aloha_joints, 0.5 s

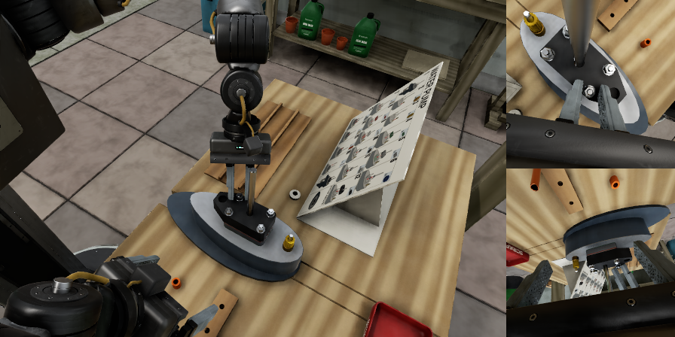R joints 96 27 -93 122 -53 -9 111, 469 -9 992, 17 56 -81, -96 29 0, 110. L joints 106 50 -114 123 -48 1 -88, 479 213 944, 15 -41 -90, -94 -35 0, 22. Torso joints 716. Base. Camera 602 -128 1468, -18 61 -77, 94 34 5
[1.852, 0.867, -1.998, 2.141, -0.843, 0.026, -1.533, 0.20, 1.676, 0.467, -1.627, 2.126, -0.927, -0.160, 1.929, 1.00, 0.716, 0.000, 0.000, 0.000]

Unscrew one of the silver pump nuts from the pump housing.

[1.856, 0.819, -2.018, 1.996, -0.859, 0.278, -1.978, 0.20, 1.674, 0.468, -1.628, 2.125, -0.926, -0.161, 1.927, 1.00, 0.716, 0.000, 0.000, 0.000]
